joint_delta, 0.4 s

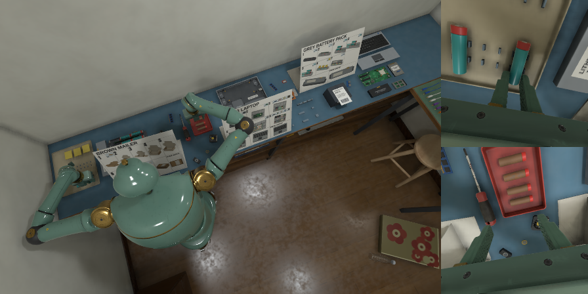R joints 133 62 -109 114 -111 112 13, 465 -304 162, 0 0 -100, 0 -100 0, 73. L joints 134 92 -129 127 115 -100 68, 372 410 24, 0 0 -100, 2 -100 0, 18. Torso joints 222. Base. Camera -105 -274 1354, 29 -8 -95, -34 -94 -2

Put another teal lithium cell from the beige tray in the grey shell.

L499499501499501500500493 B500500500
